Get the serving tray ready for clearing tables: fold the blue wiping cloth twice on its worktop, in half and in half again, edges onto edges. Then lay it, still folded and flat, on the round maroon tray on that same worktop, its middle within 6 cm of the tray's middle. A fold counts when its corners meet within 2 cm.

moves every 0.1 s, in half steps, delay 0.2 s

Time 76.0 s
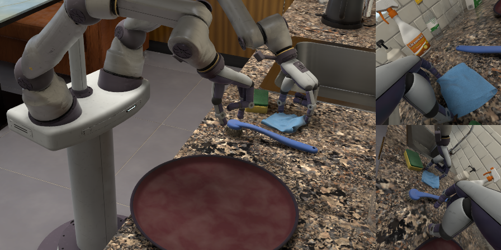C530 R531645514511598487587497550018t516523637i525579638m506536599r489531588 L582665556501599487427509568050t516502637i526408638m505463599r489469588

R534506523508500489500t500507499i499492498m500500499r500500499 L510484497
R541508530510500484500t501500500i500498500m500501500r500499500 L511474494
R548508535511500480500t500502500i500498500m500501500r500500501 L517476489496496503500
R552510537511500478500t501507499i500492499m500499499r500500499 L520484483493492509500
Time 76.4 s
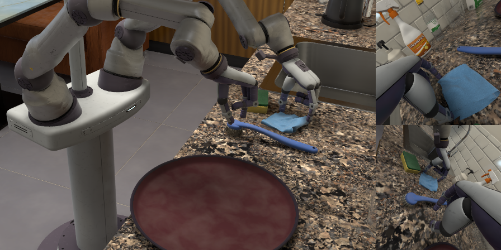C530 R535646516516598490586491549005t516531637i524570638m505536599r489531588 L583663556501599487427509568050t516503637i526408638m506463599r489469588

R559512540511500476500t501519495i498481493m500498495r500499496 L525492478490486514500
R563512545513502476500t500501500i500500501m500499500r500501500 L528494473486484516500
R554514538513502478500t500503499i500497499m500500499r500500499 L523500476488486514500
R543518530511500480500t499493503i501510504m500501502r500501502 L516504483493492507500
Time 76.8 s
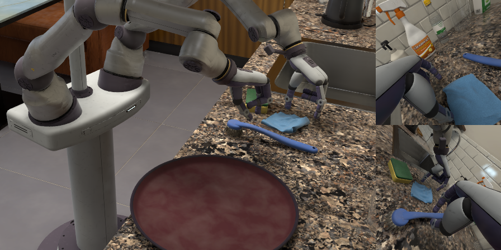C530 R547648525531595498584474548000t517538635i523562636m505536597r489530587 L587659552496598482423508563050t517503637i526408638m505463599r489469588

R534524521509500482500m500501502 L509510491496496503500
R527530518510500486500 L504516497
R524534515510500488500m500500501r500500501 L501518496
R524534515510500488500i500501500 L502518498
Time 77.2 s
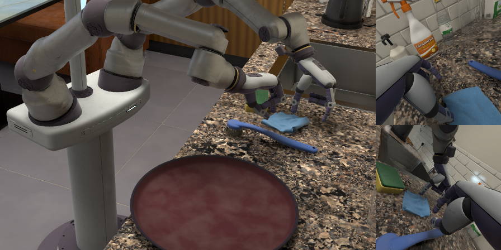C530 R558651532544590505580459544000t517536637i524565638m505536598r489531587 L591660548490597476418506557050t517503637i526408638m506463599r489469588

R520526513508500489500 L500514498
R516518510507500491500 L500510498
R509512503 L500506498
hold
